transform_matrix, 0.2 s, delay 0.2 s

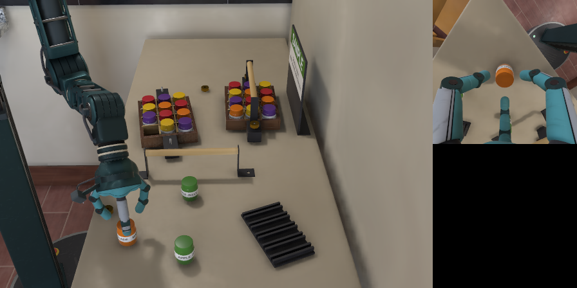R 114 -422 913, 0 0 -100, 15 99 0, 62, tips 0 -39 152, 34 20 152, -34 20 152. Base. Camera -4 -1166 1632, 34 74 -59, 91 -42 -1
matrix: -0.989 0.151 0.001 0.114 0.151 0.989 0.004 -0.422 0.000 0.004 -1.000 0.913; gripper: 0.062; thumb: 0.000 -0.039 0.152; index: 0.034 0.020 0.152; middle: -0.034 0.020 0.152
base: 0.000 0.000 0.000

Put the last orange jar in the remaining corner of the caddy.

matrix: -0.989 0.151 0.001 0.113 0.151 0.989 0.002 -0.423 0.000 0.002 -1.000 0.892; gripper: 0.049; thumb: 0.000 -0.034 0.152; index: 0.029 0.017 0.152; middle: -0.029 0.017 0.152
base: 0.000 0.000 0.001
